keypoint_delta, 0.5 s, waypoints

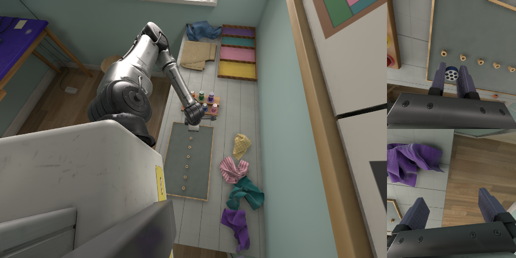R 194 667 -345, 0 100 0, 20 0 -98, 94. L 3 697 282, 0 100 0, -6 0 -100, 24. Head 79 69. Camera 815, 0 93 36, 100 0 0

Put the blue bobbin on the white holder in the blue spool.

R500500500 L548493615501501511500501491
